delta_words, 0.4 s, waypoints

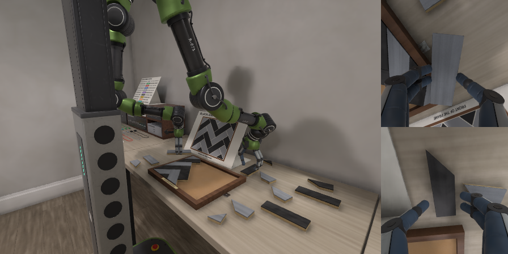R 303 392 863, 2 100 -3, 64 -3 -76, 57, tips 0 -38 145, 12 36 146, -12 37 146. L -73 369 1028, -1 100 -3, -4 3 100, 43, tips 0 30 145, 12 -31 147, -12 -30 147. Base. Camera 1235, 0 21 98, 100 1 0

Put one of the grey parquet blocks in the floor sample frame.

R open 1t500500500i500500500m500500500 L right 28 down 1 near 49 cw 29 close 15t500490498i500508498m500508498 B500500500
